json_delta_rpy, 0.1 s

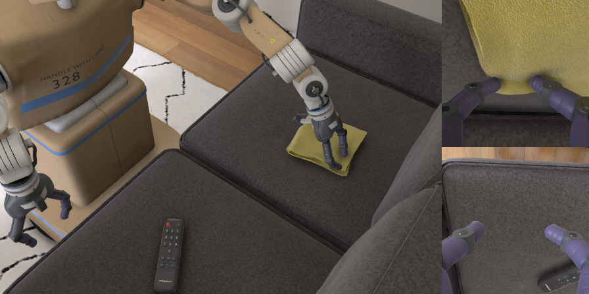R 398 -337 137, 0 0 -100, 0 100 0, 62, tips 0 -40 146, 0 39 147. L 747 262 36, 47 9 -88, -18 98 0, 29, tips 0 24 147, 0 -22 147. Camera 972 -488 942, -41 50 -76, 78 62 -1

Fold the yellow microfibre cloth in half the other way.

{"left": {"position": {"x": 0.0, "y": 0.1, "z": 0.0}, "grip": 0.27, "thumb": {"thumb_x": 0.0, "thumb_y": 4.4, "thumb_z": 0.0}, "index": {"index_x": 0.0, "index_y": -4.2, "index_z": 0.4}}}
